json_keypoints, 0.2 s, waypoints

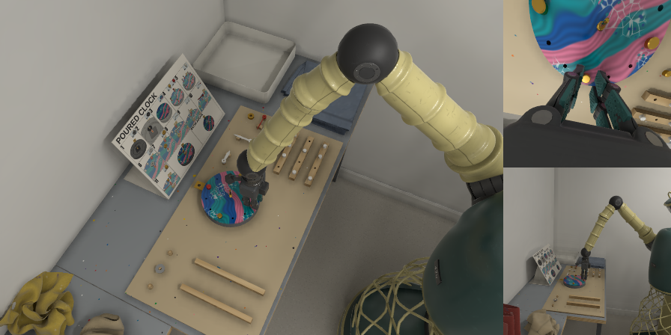R 696 -254 78, 0 -1 -100, -32 -95 1, 22. Base. Camera 616 369 1336, 7 -51 -86, -99 -11 -1
{"arm": {"points": [696.7, -253.2, 198.1, 702.9, -234.4, 77.9, 689.4, -273.7, 78.2]}, "base": [0.0, 0.0, 0.000]}

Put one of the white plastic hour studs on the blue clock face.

{"arm": {"points": [681.9, -269.7, 209.4, 687.9, -251.1, 89.2, 674.4, -290.3, 89.6]}, "base": [-0.1, 0.0, 0.000]}
